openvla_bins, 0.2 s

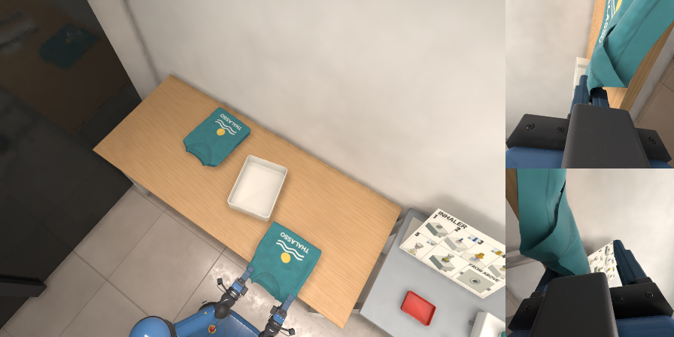R 181 609 1416, 54 -82 19, -10 -28 -95, 70. L -10 489 1438, 60 -68 42, -6 49 87, 8. Base. Camera 2388, 0 -42 -91

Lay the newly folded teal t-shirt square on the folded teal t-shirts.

128 128 128 128 128 128 189 128 128 128 128 128 128 1 128 128 128
